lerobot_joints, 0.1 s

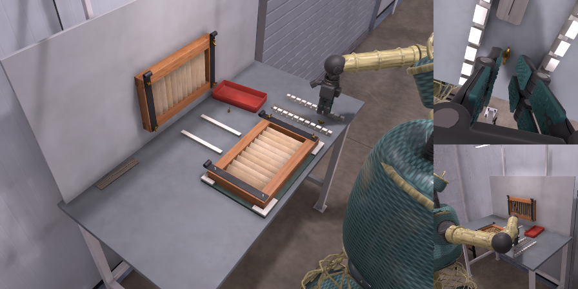R joints 111 72 69 125 -85 -85 -143, 580 -349 70, 0 0 -100, 26 -97 0, 21. Torso joints 598. Base. Camera -108 895 1127, 55 -48 -69, -66 -75 0
{"j1.pos": 110.6, "j2.pos": 71.5, "j3.pos": 68.7, "j4.pos": 125.1, "j5.pos": -85.4, "j6.pos": -85.1, "j7.pos": -143.0, "grip.pos": 18, "t1.pos": 597.6, "forward.pos": 0.0, "left.pos": 0.0, "turn_left.pos": 0.0}

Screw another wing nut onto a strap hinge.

{"j1.pos": 108.9, "j2.pos": 71.4, "j3.pos": 66.8, "j4.pos": 125.2, "j5.pos": -88.0, "j6.pos": -82.3, "j7.pos": -142.6, "grip.pos": 13, "t1.pos": 597.6, "forward.pos": 0.1, "left.pos": 0.0, "turn_left.pos": 0.0}
